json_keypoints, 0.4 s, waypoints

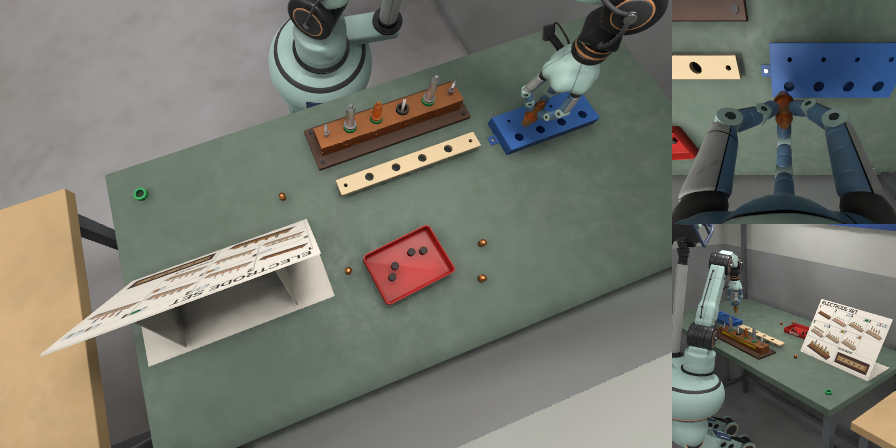R 346 414 140, -1 0 -100, 35 94 0, 14, tips 0 -15 146, 13 7 147, -13 8 146. Base. Camera 716 -91 760, -30 4 -95, 19 98 -2
{"arm": {"points": [347.3, 413.9, 260.0, 340.3, 397.7, 140.1, 352.3, 429.6, 140.0], "thumb": [0.0, -15.3, 146.4], "index": [13.3, 7.2, 146.8], "middle": [-12.5, 7.7, 146.1]}, "base": [0.0, 0.0, 0.000]}

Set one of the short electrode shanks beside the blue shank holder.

{"arm": {"points": [352.9, 423.6, 223.6, 349.1, 415.0, 103.5, 356.1, 433.7, 103.6], "thumb": [0.0, -3.7, 140.8], "index": [-2.2, -2.4, 138.2], "middle": [0.4, -0.3, 139.1]}, "base": [0.1, 0.1, 0.000]}
